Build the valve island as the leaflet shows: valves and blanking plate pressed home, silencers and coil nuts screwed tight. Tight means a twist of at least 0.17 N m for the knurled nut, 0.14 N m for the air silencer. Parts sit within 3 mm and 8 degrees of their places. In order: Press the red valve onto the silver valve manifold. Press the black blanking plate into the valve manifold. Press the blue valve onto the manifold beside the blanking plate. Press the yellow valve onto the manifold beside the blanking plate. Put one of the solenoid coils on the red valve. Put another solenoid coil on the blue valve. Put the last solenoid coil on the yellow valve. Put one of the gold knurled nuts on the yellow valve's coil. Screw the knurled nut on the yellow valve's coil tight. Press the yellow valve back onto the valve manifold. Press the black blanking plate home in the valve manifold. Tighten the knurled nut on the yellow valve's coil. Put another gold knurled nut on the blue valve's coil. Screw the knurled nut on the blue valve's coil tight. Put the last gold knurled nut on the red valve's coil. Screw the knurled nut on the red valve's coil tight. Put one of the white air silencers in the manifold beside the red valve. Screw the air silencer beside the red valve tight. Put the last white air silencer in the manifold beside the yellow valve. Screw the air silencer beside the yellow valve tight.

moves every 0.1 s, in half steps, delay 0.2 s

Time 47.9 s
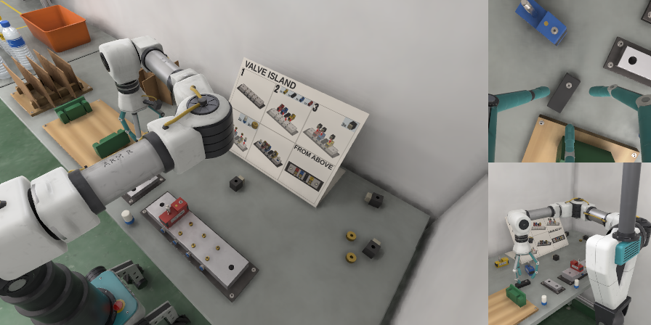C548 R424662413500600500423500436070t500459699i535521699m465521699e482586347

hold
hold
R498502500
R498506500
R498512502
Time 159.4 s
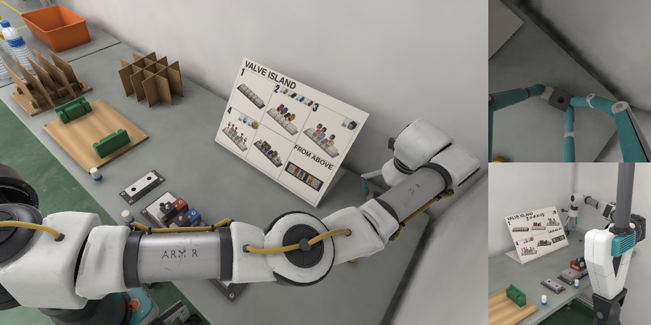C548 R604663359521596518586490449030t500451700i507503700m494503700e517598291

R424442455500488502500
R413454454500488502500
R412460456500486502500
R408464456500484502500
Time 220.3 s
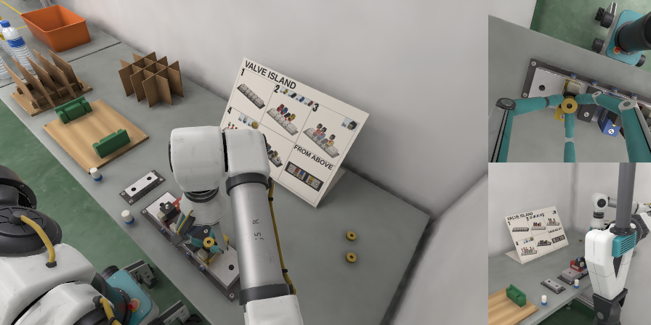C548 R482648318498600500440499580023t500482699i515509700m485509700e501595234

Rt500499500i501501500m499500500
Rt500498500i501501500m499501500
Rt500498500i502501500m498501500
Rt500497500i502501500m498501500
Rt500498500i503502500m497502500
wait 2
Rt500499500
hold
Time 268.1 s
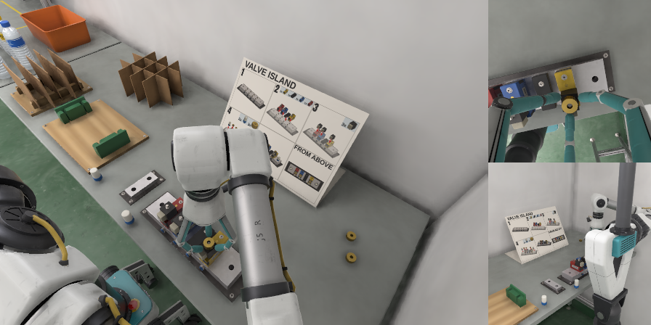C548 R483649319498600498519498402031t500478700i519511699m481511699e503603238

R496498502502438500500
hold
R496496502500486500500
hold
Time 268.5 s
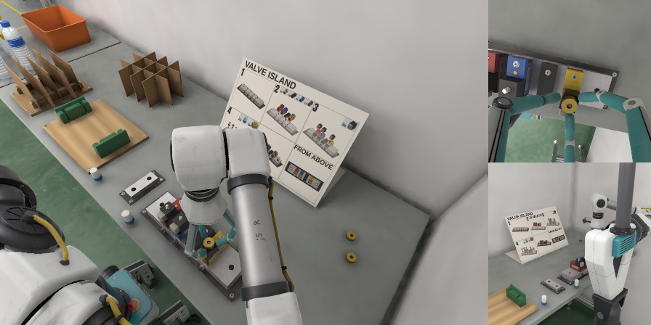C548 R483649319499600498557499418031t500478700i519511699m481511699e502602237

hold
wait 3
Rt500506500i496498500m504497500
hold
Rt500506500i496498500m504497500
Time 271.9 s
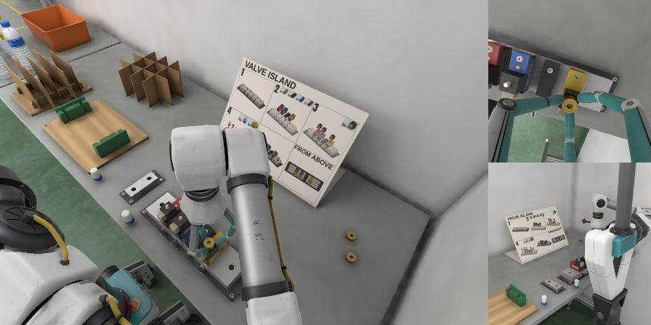C548 R483649319499600498555499416022t500484699i518510700m486509700e502602237

R498498502498596500500t500507498i494498498m507493497
R498498500500596498500
R498498500500598498500
R496498500498598500500
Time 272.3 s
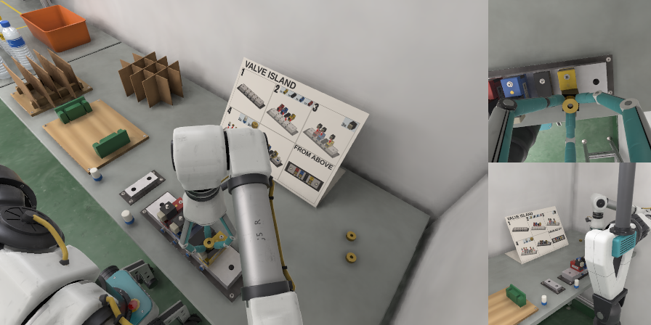C548 R483649319498600498503498400020t500485699i516508699m486509699e502601237

R496496502498598500500t500508497i492496497m508492496
R496496502498596500500t500507498i494497498m506493497
R496496502500596498500
R496496500500598498500m506492497
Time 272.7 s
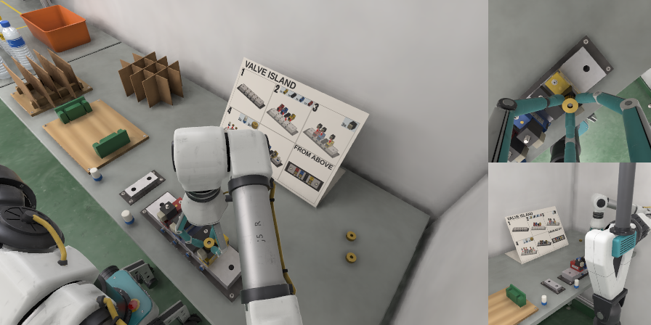C548 R483649318497600499446498416020t500484699i515508699m486509699e502600236

R496496500500598500500
R496496502498598500500
R496496502498596500500
R496496502498596500500
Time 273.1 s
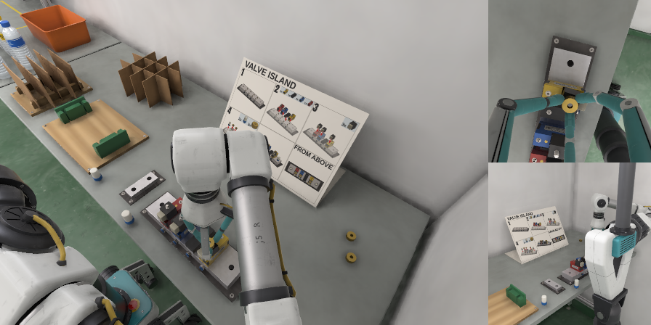C548 R483649318498600500408498461020t500484699i515508699m486508699e501598234

R496498500500596500500
R494498501500598500500
R494498503500598500500
R494498503498598500500
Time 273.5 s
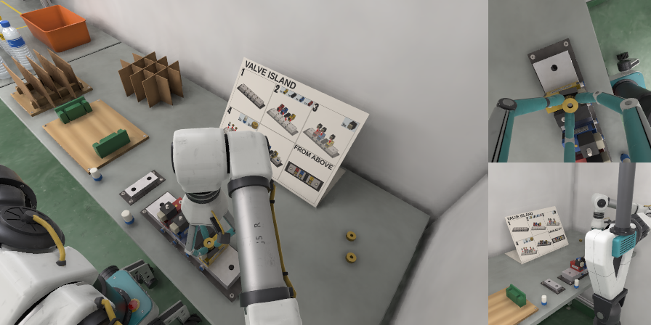C548 R483649318498600501402498519020t500484699i516508699m486508699e501596234

R496498502498596500500
R496496502498578500500
R496496502500548500500i495498499
hold
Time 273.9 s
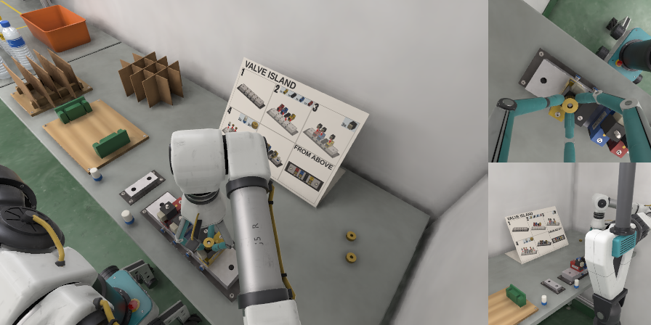C548 R482649318499600501430498571020t500484699i516508699m486508699e501597234

Rt500508498
hold
hold
Rt500504499i497499499m503496499
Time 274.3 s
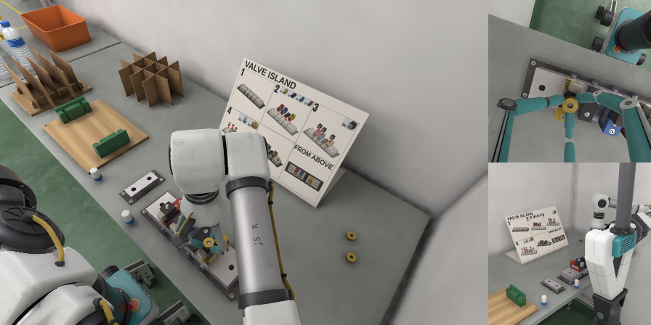C548 R482649318499600502440498580024t500482700i517508699m484509699e501596234

Rt500499500i500499500m500499500
Ri501500500m499500500
Rt500498500i501501500m499501500
Rt500498500i502502500m498501500
Rt500498500i503502500m498501500
Rt500497500i501501500m498501500
Ri500501500m498501500
Rt500498500
Ri500501500m499501500
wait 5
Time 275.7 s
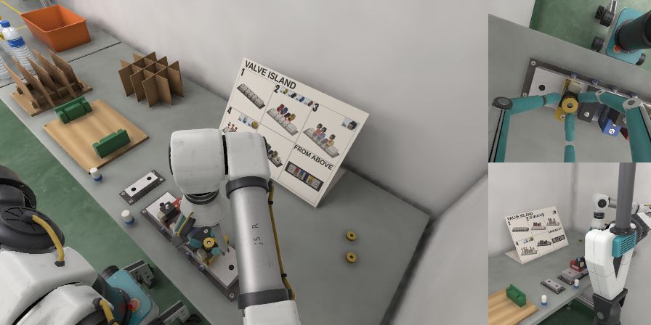C548 R482649318499600502440498580031t500478700i519511699m481511699e501596234

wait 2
Rt500505500i496498500m504498500
hold
Rt500505500i496498500m504498500
Rt500505500i496498500m504497500
Rt500501500i499500500m504497500
Rt500503499i497498499m503498499
Rt500507497i491495496m508495496
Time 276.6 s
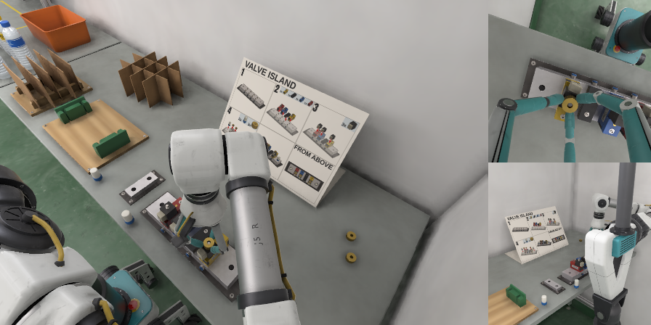C548 R482649318499600502440498580022t500483700i516509700m485509700e501596234

Rt500508497m509495496
hold
hold
Ri491495497
Rt500507498m509495497
Ri491494497
Rt500508498m509494497
Ri490494497
Rm510494497
hold
Rm510494496
Rt500509497i489494496
hold
Ri489493496m511494496
Rm511493496
Ri488493496
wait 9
Rt500505499i494496498m506497498
Rt500501500i500500501m500500501
Rt500499500i501500500m499500500
Rt500498500i501501500m499501500
Rt500498499i502501499m498501499
Rt500498500i502501500m498501500
Rt500497500i502501500m498501500
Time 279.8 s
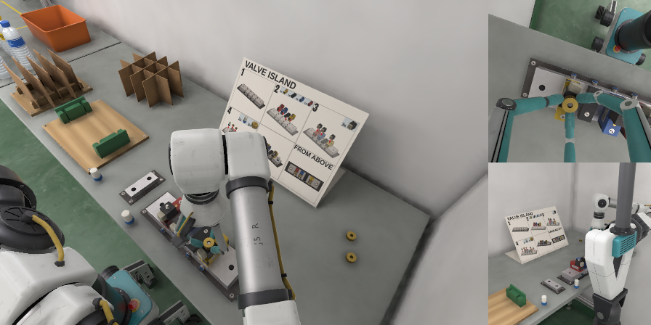C548 R482649318499600502440498580025t500482699i517510699m484510699e501596234

Rm498501500
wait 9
R496498502500486500500
R496498502500462500500
R496496502500440498500
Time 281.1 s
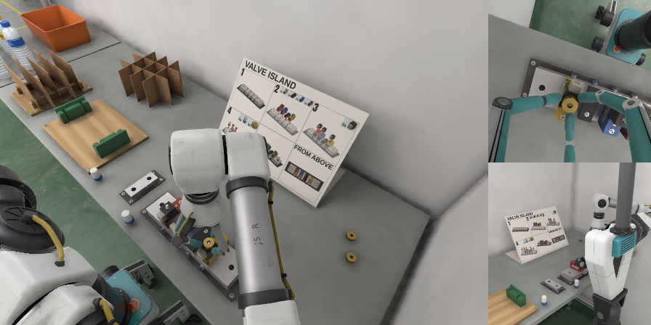C548 R482649318499600502439498579030t500479699i518511699m482511699e501596234

R496496502500428498500
R496496502502424498500
R496498502502424500500
R496498502500424500500
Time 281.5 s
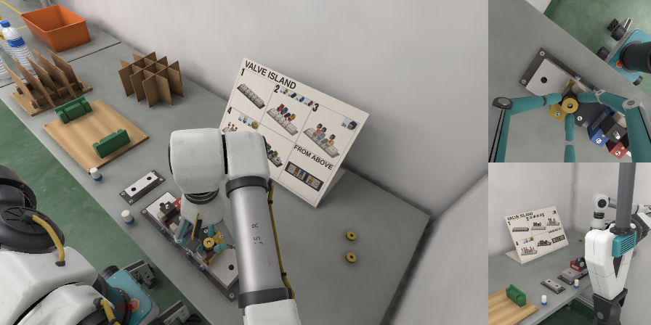C548 R482649318499600501413498549030t500479699i518511699m482511699e501597234

R496498502500426500500
R498498504500426498500
R496496502502426498500
R494496503502424498500
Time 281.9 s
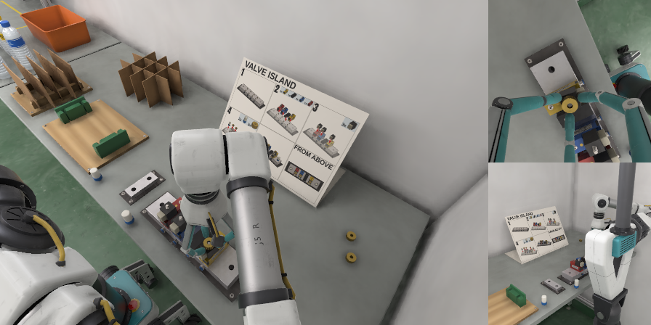C548 R483649318498600501400498505030t500479699i518511699m482511699e501597234

R496496502500424500500
R496498502500424500500
R496498502500426500500
R496498502502426498500
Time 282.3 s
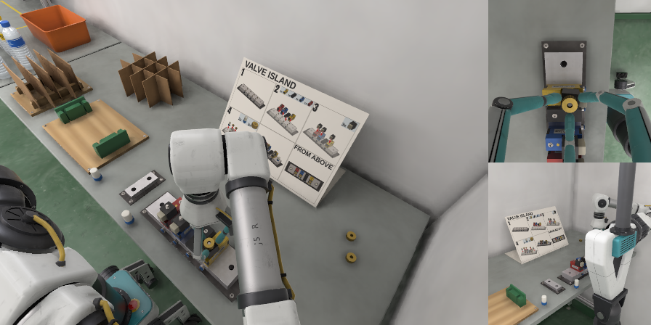C548 R483649318498600501409499459030t500479699i519511700m482511699e501598234

R494496503502424498500
R496496502500424498500
R496496502500424500500
R496498504500426500500
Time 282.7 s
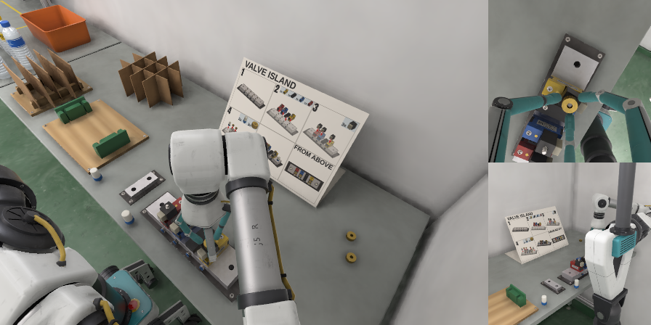C548 R483649318499600501437500422030t500479699i519511699m482511699e501598234

R496498502500426500500
R496496502502426498500
R496496504502424498500
R496496502502424498500
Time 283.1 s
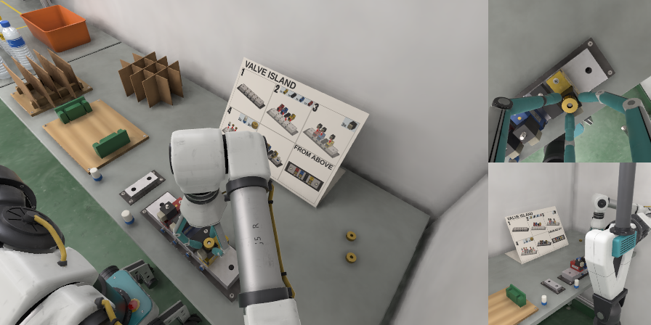C548 R483649318499600500478500402030t500479699i519511699m482511699e501599235

R494498505500424500500
R496498502500426500500
R496498502500426500500
R496496502500426498500
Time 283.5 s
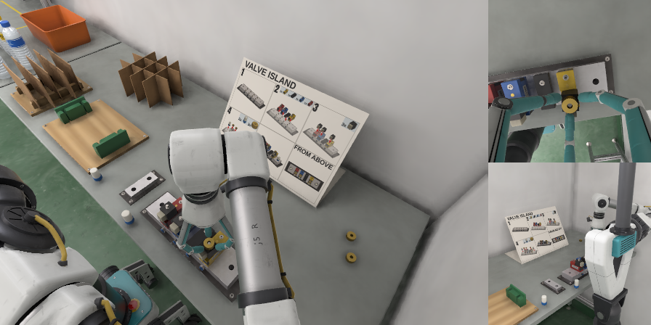C548 R483649319499600500525501403030t500479699i519511699m482511699e501599235

R496496502500438498500
R496496502500462500500
hold
hold
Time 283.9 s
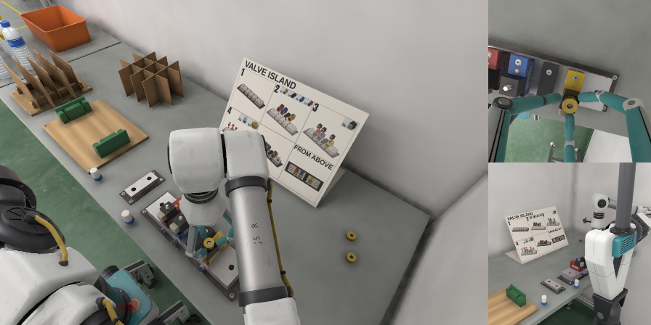C548 R483649319500600500559500419030t500479699i519511699m482511699e501600235

hold
R496498504
hold
hold
hold
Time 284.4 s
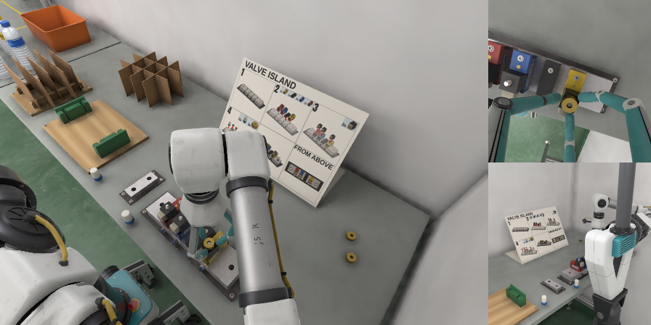C548 R483649319499600500560501420030t500479699i519511699m482511699e501600235

Rt500505500i496498500m504498500
hold
Rt500504500i496498500m504498500
Rt500501499i498499499m502499499
Rt500505498i492496497m507496497
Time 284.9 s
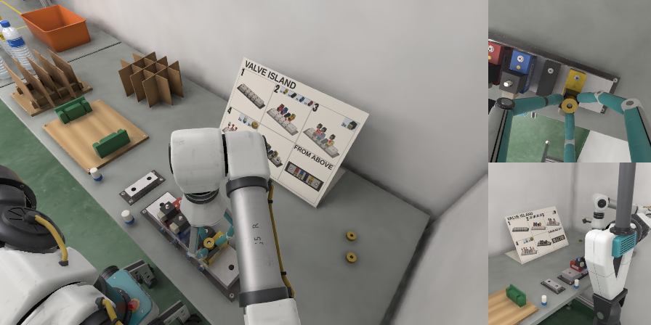C548 R483649319499600500560501420025t500483699i517510700m483510700e501600235

Rt500509497i487493495m512493496
Rt500509497m511493496
Rt500507498i491495497m509495497
Rt500505499i493497498m507496498
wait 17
R496496502500508500500
R496496502500520500500
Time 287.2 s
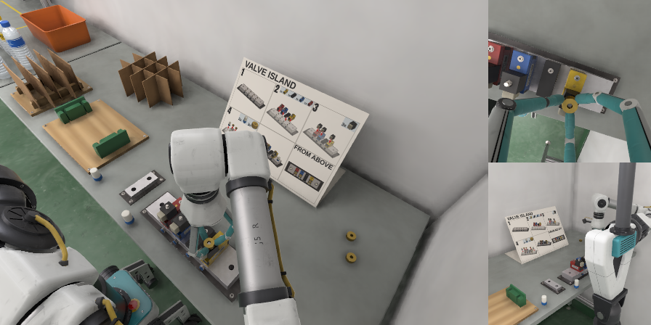C548 R483649319499600500560501420020t500484699i515508699m485509699e501600235

R496496502500530500500
R496498502500536500500
R496498502500538500500
R496498502500538500500
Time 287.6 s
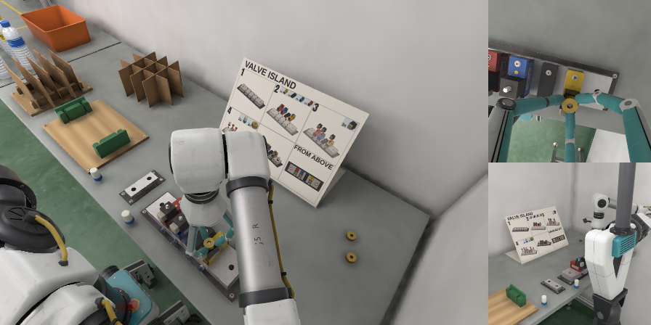C548 R483649319499600500547501412020t500484699i515508699m486509699e501599235

R496496502500538500500
R496496502500538500500m506494498
R496496502500538500500
R496498502498538500500
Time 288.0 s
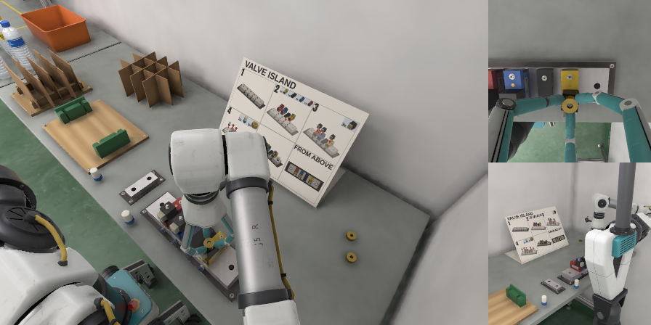C548 R483649318499600501525501403020t500484699i515507699m486510699e501598234

R496498504498538500500
R498498504500536500500i491499498m505494498
R498496502500536500500
R496496502500538500500t500507498i489498497m507491497
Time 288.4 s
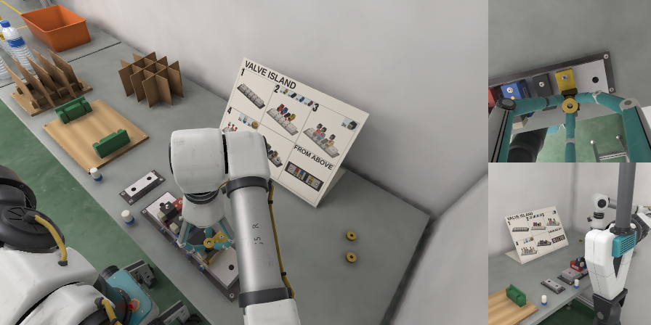C548 R483649319499600500502500400020t500484699i515507699m486510699e501599235

R496498502500538500500t500508497i489498497m509490496
R496498502500538500500i488498496m509489496
R496496502500538500500i489499497
R496498502498538500500m508488496
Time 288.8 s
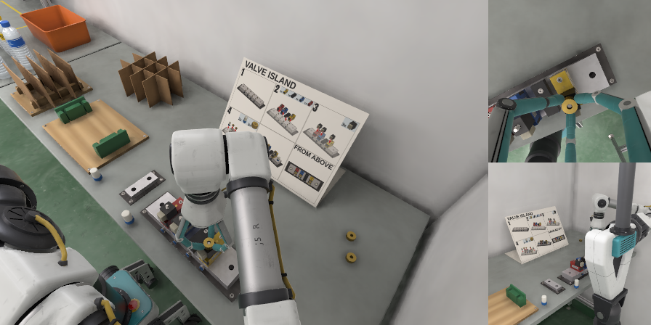C548 R483649318499600501479500402020t500484699i514506698m486511699e501598234

R496498502498530500500t500508498i488502497
R496496502500518500500
Rm507486496
hold
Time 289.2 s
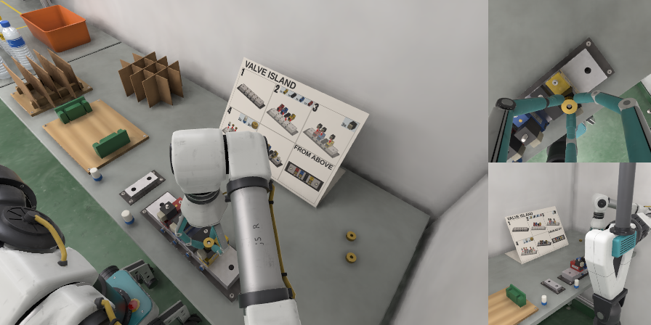C548 R483649318499600500462500408020t500484699i514505698m486511699e501598234

hold
R494498505500506500500
R494498503498532500500i488502497m510489495
R496498502498562500500m512492495
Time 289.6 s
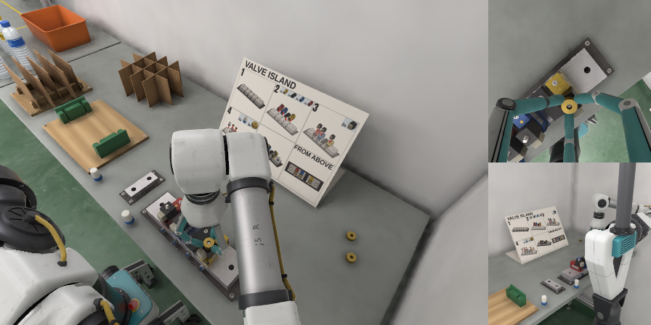C548 R483649318499600501460500408020t500485699i514506698m483506699e501598234

R496498502498582500500
R498496502500590500500i489496497m510492496
R498496500500590500500
R498496500500592500500
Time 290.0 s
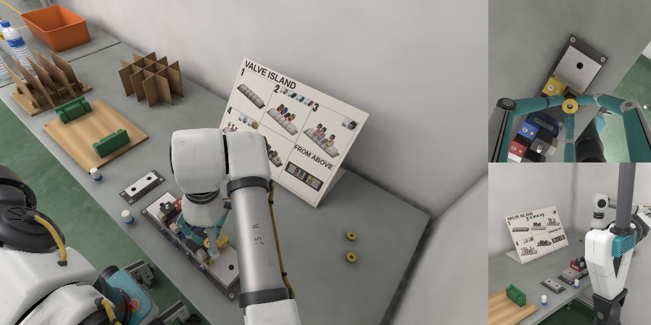C548 R483649318498600500426499433020t500485699i514509699m486510699e501598234

R496498502500592500500i489500497m508486496
R496498502498592502500
R496498502498590502500t500506498i490499497m509489496
R496498502498590502500t500507498i488500497m509488496
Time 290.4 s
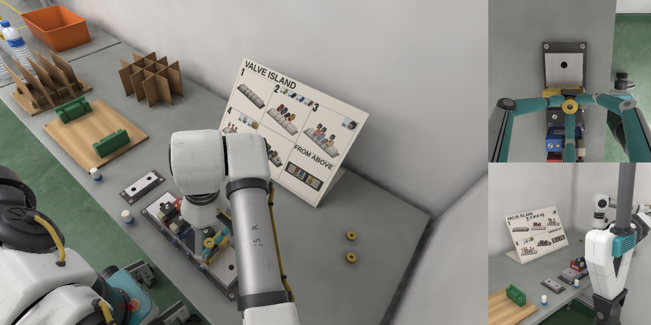C548 R483649318499600501402499483020t500485699i514508699m485510699e500596233

R496498502500590500500m509487496
R496498502500592500500t500506498i490498497m510491496
R496496502500592500500t500507498i488498497m510490496
R496496502498592500500m509488496
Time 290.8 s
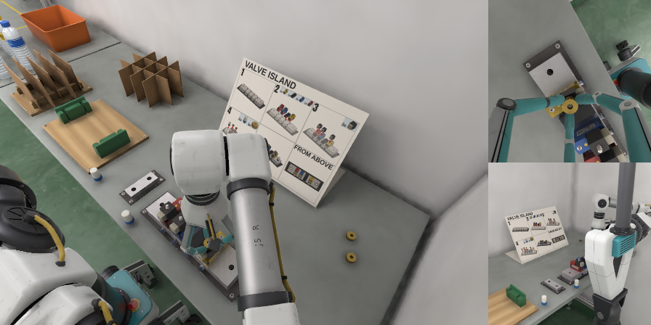C548 R482649318499600502407498537020t500485699i514508699m485510699e500595232

R496496502498586500500i488501497m509486496
R496498502498560500500t500503499i492500498m507491497
R496498502500530500500t500505499i490500497
Ri487498496m512495496
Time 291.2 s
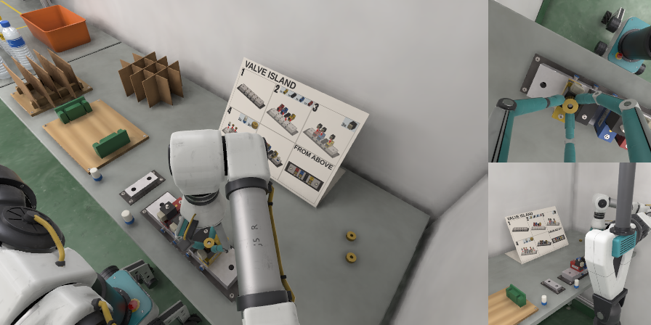C548 R482649318499600501437498578020t500486698i515508699m484506699e500596233

Rt500505498i486498495m513494495
Rm513494495
Rt500504499i489499497m510496497
R496496502t500501500i496499499m503499499
Rt500499500i500500501m499500500
Rt500498500i501501500m499500500
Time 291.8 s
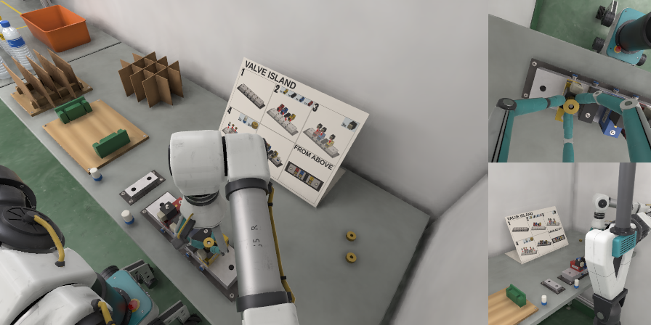C548 R482649318499600502440498580020t500486698i515508699m484507699e500595233

Rt500498500i501501500m498501500
Rt500498500i502502500m498501500
Rt500498500
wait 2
Rt500499500
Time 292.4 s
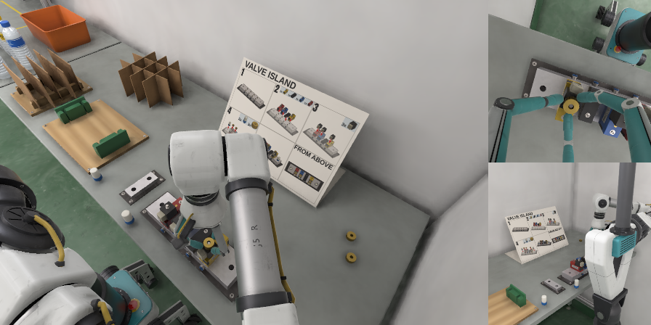C548 R482649318499600502440498580028t500480699i518510699m481509699e500595233

Rt500498501m501501500
Rt500498501i500501500m501502500
Rt500498501
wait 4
R496498502500486500500
R496498504500462500500
R496496504500440498500
R496496504500428498500
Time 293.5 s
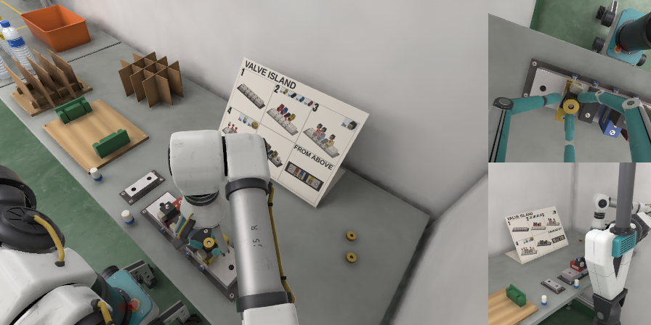C548 R482649318499600502436498577029t500479700i518511700m482510699e500595233

R496496502500424498500
R494498503500424500500
R494498503502426500500
R496498502502426500500
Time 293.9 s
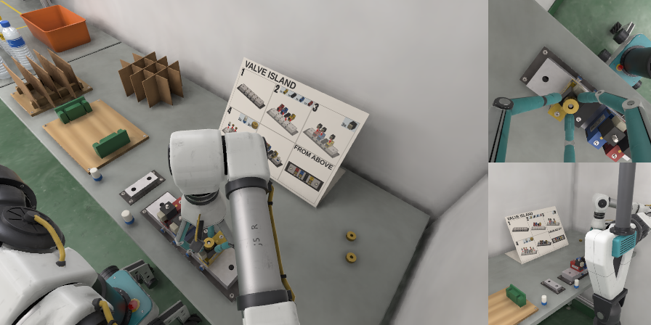C548 R483649318499600501410499543029t500479700i518511700m482510699e500596233

R496496502502426498500
R496496502500424498500
R496498504500424498500
R496498504500424500500
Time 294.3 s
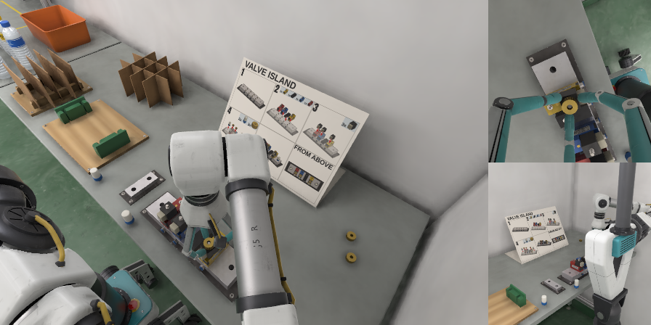C548 R483649318499600502400499498029t500479700i518511700m482510699e500595233

R494498503500426500500
R494496503500426500500
R496496502502424498500
R496496502502424498500
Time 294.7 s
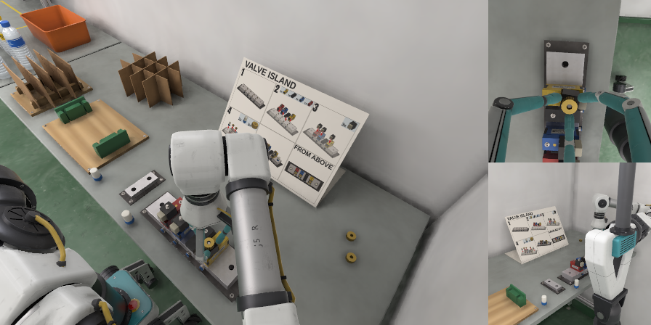C548 R483649318498600501411499454029t500479700i518511700m482510699e500596233

R496496502500424498500
R494496505500426500500
R497498506500426500500
R496498504500426500500
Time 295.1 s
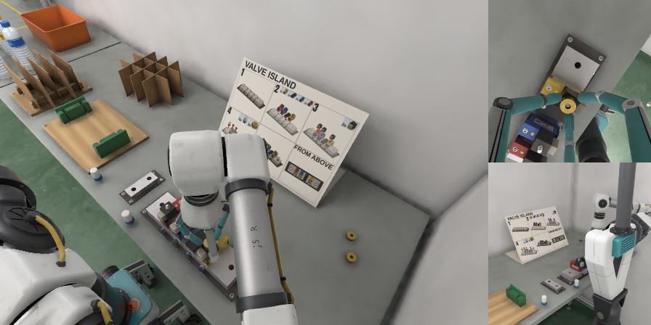C548 R483649318499600501442500419029t500479700i518511700m482510699e500597233

R496498502502424498500
R496496504502424498500
R496496502502424498500
R496496504500426500500
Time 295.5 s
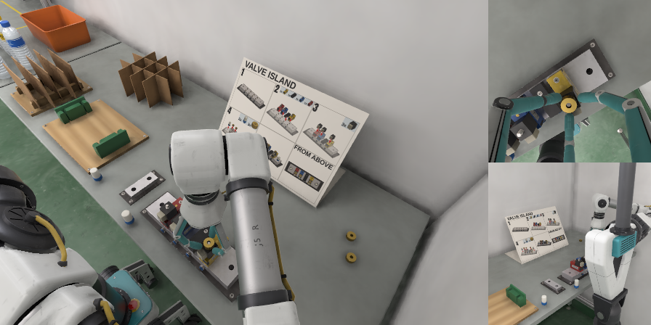C548 R483649318499600501484500401029t500479700i518511700m482510699e500597233

R496498502500426500500
R496498504500426500500
R496496502500424498500
R494496503500438500500
